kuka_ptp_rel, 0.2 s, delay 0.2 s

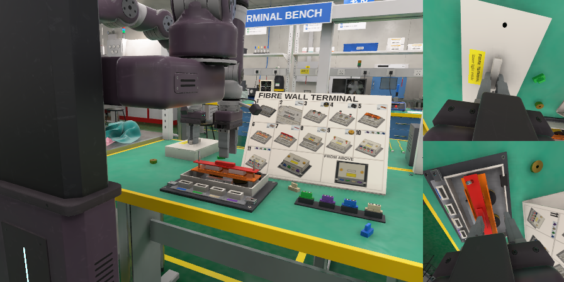R joints -13 53 7 130 0 -10 -77, 324 -131 96, 0 0 -100, 100 -1 0, 46. L joints -6 72 11 59 0 37 4, 562 132 56, 0 0 -100, -4 -100 0, 16. Torso joints 802. Base. Camera -455 -476 308, 87 45 -21, 46 -89 2

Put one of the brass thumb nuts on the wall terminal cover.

R: PTP_REL {A1 -2.54, A2 6.16, A3 -3.00, A4 -11.03, A5 -0.41, A6 7.85, A7 2.95}
L: PTP_REL {A1 0.00, A2 -0.11, A3 0.07, A4 0.13, A5 0.00, A6 -0.10, A7 0.00}
L: GRIP(0.0)
